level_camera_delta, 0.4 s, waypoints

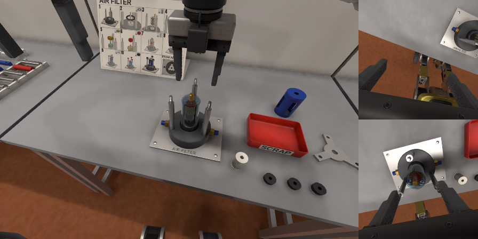R 40 204 299, 0 100 0, 97 0 -24, 72. L -204 110 233, 0 100 0, 100 0 -9, 110. Base. Head 5 50. Camera 424, 0 77 64, 100 0 0

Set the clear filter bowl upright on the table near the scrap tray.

R490536497500500500500 L500500500 B500500500 E500499
